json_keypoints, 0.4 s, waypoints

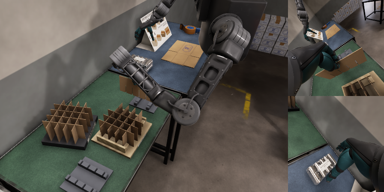R 374 -390 1047, 0 0 -100, 100 0 0, 96, tips 15 -12 123, 21 106 124, 4 106 125, -13 107 122. L 403 132 1047, -1 -3 -100, 42 91 -3, 0, tips 15 -39 124, 24 -51 125, 6 -52 125, -10 -42 56. Camera 353 1003 1678, 0 -77 -64, -100 -3 3
{"right": {"points": [374.3, -389.8, 1167.5, 316.3, -389.8, 1047.5, 432.3, -389.8, 1047.5], "thumb": [14.9, -11.9, 123.1], "index": [21.1, 105.6, 124.2], "middle": [3.9, 106.2, 125.3], "ring": [-12.6, 106.7, 121.6]}, "left": {"points": [404.6, 136.0, 1167.2, 407.4, 141.5, 1046.9, 399.0, 123.4, 1047.6], "thumb": [14.6, -38.9, 124.3], "index": [24.3, -50.6, 125.5], "middle": [5.8, -51.7, 125.1], "ring": [-9.8, -42.1, 55.9]}}

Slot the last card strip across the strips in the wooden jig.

{"right": {"points": [374.2, -389.7, 1167.5, 316.2, -389.9, 1047.5, 432.2, -389.7, 1047.5]}, "left": {"points": [438.0, 209.6, 1152.2, 438.9, 212.3, 1031.8, 430.6, 194.2, 1033.0], "thumb": [15.7, -50.1, 119.8], "index": [22.5, -44.8, 123.1], "middle": [5.7, -46.5, 122.3], "ring": [-9.8, -41.7, 56.5]}}
